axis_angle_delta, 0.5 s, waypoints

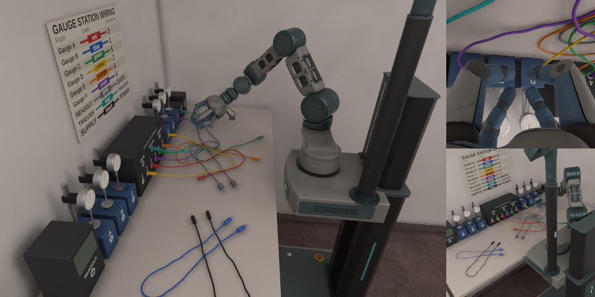R 564 -275 948, 76 19 -62, 25 79 55, 29, tips 0 -24 157, 24 0 157, 0 24 157, -24 0 157. Base. Camera 287 956 1566, 11 -85 -52, -99 -13 0

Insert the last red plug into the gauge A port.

position: -5.3 20.1 -0.2; rotation: -0.04 0.15 0.99 15.3; gripper: 2.9; thumb: 0.0 -0.1 0.0; index: 0.1 0.0 0.1; middle: 0.0 0.0 0.1; ring: 0.0 0.0 0.1
base: 0.0 0.0 0.0
